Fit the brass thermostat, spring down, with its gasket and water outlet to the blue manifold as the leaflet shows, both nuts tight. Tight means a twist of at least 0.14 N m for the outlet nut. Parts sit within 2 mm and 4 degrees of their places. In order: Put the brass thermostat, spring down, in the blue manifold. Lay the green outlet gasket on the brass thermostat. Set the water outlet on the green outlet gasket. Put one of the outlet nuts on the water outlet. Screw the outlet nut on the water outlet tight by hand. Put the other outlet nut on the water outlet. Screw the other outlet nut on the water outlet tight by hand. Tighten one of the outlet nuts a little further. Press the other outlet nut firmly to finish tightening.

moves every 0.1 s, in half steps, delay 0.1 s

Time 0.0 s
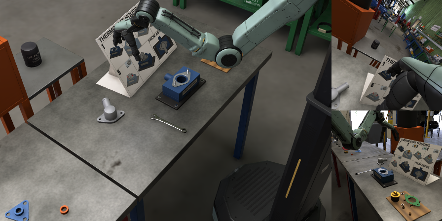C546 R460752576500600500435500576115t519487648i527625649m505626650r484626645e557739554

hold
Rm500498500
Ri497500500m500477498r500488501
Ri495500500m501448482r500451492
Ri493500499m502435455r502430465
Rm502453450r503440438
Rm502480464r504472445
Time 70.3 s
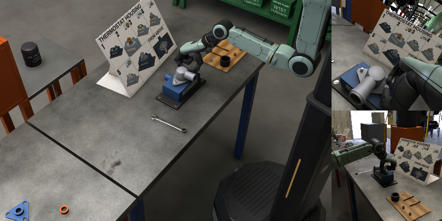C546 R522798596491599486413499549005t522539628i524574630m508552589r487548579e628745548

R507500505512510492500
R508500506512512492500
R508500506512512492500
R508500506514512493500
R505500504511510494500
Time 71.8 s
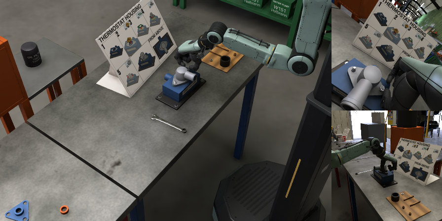C546 R522798600500600500420500561006t519538628i524574630m508552589r487548579e627746550

R484500476t506501501
R480500481500500500500t507503500
R493502484t505504499
R520502482
R532500485t500501500
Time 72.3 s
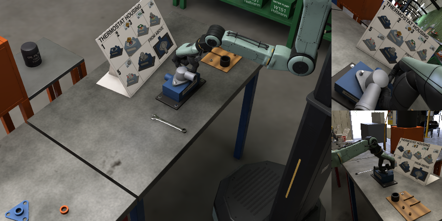C546 R520798595500600500420500560006t523539629i524574630m508552589r487548579e627746550

R520498498t498499500
R511500509
R514500519i500497499
R520502519
R524502514i501495498
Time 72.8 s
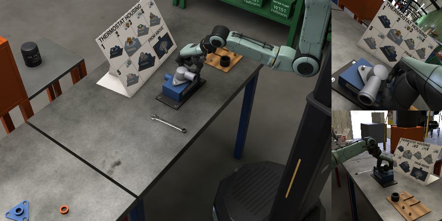C546 R525798595500600500420500560007t522539628i523577631m508552589r487548579e632745548

R509502515
R475504524
R462502519
R478502500i499501501
R491500485
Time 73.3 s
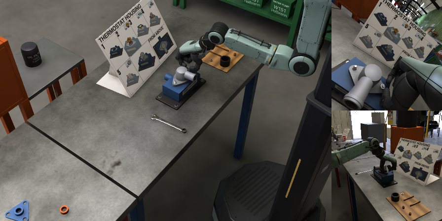C546 R523798600500600500420500560007t521536629i524572630m508552589r487548579e627746549

R489498480t503504499
R483498482500500500500i500501500
R479498487t504504498
R492502488t504505498
R518502482t503506498
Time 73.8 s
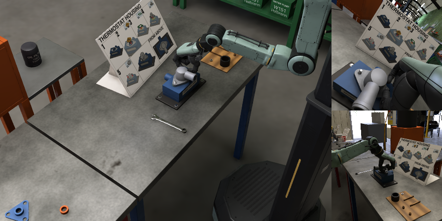C546 R520798595500600500420500560008t522536629i524574631m508552590r487548579e627746550

R530500484t500502500
R523498497t499499501
R513498512t498498501
R514502519
R518502518i500496499
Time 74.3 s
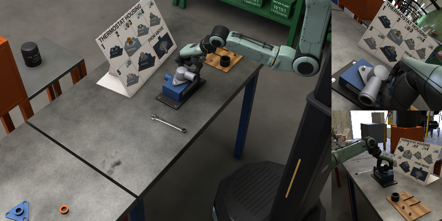C546 R524798594500600500420500560006t523540629i524577632m508552590r487548579e631745549

R523502514i500497499
R507502514i500497499
R475498524
R462498519
R477502499i500501500
